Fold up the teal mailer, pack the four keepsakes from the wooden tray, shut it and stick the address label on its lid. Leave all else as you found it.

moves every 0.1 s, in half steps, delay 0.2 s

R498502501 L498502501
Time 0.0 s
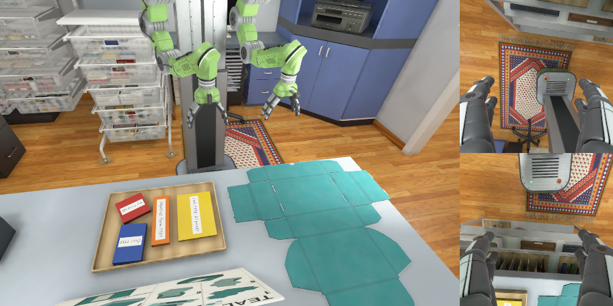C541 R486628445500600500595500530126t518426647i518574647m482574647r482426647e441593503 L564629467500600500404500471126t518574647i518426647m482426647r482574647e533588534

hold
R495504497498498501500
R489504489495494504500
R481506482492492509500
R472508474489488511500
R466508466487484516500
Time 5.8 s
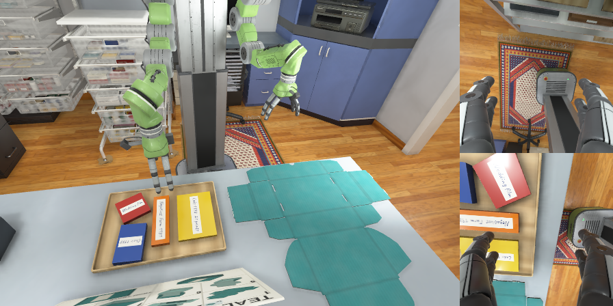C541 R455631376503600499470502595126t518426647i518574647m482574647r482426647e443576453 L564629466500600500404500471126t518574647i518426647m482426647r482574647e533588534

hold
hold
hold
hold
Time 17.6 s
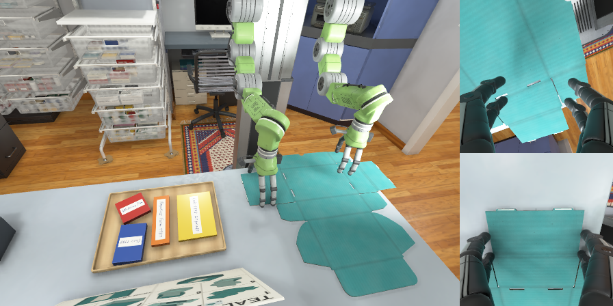C541 R536651381500600500480500598126t518422644i518576645m482577645r482421644e523596457 L617642406500600500527500596098t518557647i518443647m482443647r482557647e615600480

R501468507t500498498i500502499m500502498r500498498 L477504465498562501500t500494501i500510501m500510501r500490501
R509434511494500499500t500495496i500507496m500506496r500495496 L481502466500562500500t500497500i500504500m500504500r500496500
R532430531488500497500t500490493i500514490m500512492r500489492 L478504469499564498500t500497500
R555452556482500496500t500490494i500513491m500511493 L477506470497564500500t500498500i500501500m500501500r500499500
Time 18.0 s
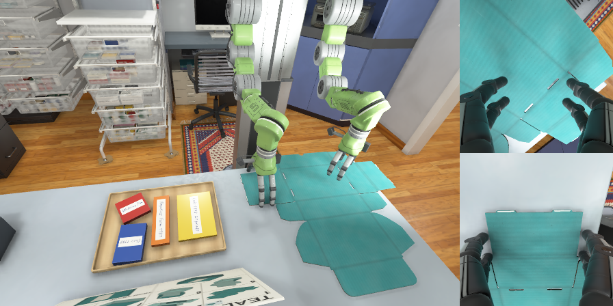C541 R535649381500600501481499598126t518419642i518578644m482579643r482418642e523596457 L610643397500600500570500571089t518554647i518448647m482448647r482552647e613600472

R567476572478502497500m500508495r500494496 L477506470498562501500t500497500i500501500m500501500r500499500
R571488574476502496500i500503497 L481504472498558501500t500499500i500504500m500504500r500496500
R572496573478500495500 L488504481498538501500t500495500i500510500m500510500r500490500
R572498573478500495500m500501499 Lt500499500i500502500m500502500r500498500
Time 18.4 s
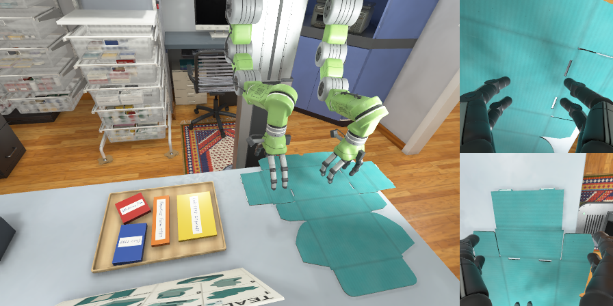C541 R545638390502599488481512597126t518408635i518591635m482590636r482408635e524597470 L606644390500600501594500533082t518550647i518452647m482452647r482548647e611599465

R562508579475500494500i500501500 Li500497500m500497500r500503500
R544518585478500495500 L500500503
R518530590483500495500
R498536585488500497500
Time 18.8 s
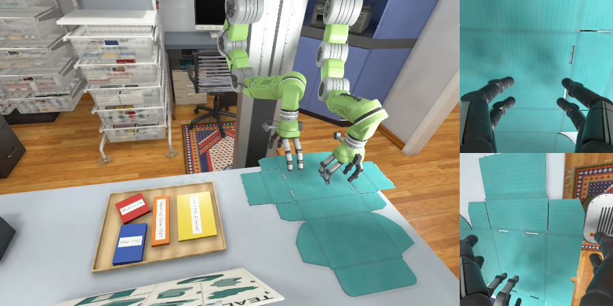C541 R559637404504596471482530594126t518408635i518591635m482592635r482408635e521602488 L604644387500600500599500517076t518548647i518456647m482455647r482544647e610598463

R491530553
R495514519
R500504503
hold
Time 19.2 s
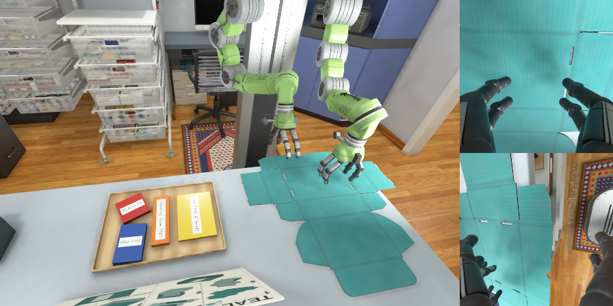C541 R561643419506592462483539591126t518408635i518592635m482592635r482408635e511604503 L604644388500600500599500517080t518548647i518452647m482452647r482548647e610598463

hold
Rt500503502i500497502m500498502r500503502
Rt500509506i500491506m500492506r500508506
Rt500514510i500486510m500486510r500514510
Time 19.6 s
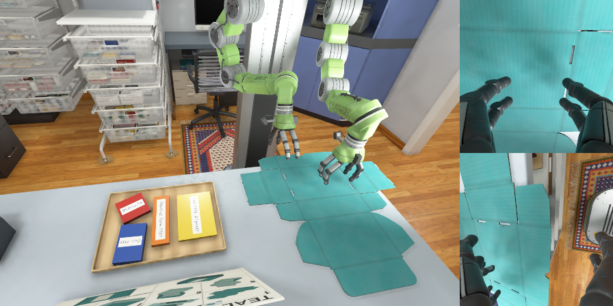C541 R561643420506592462483539591126t518408635i518592635m482592635r482408635e511604503 L604644387500600500599500517080t518548647i518452647m482452647r482548647e610598463

Rt500515509i500485510m500485510r500515510
R500502500i500489507m500488507r500512507
hold
hold
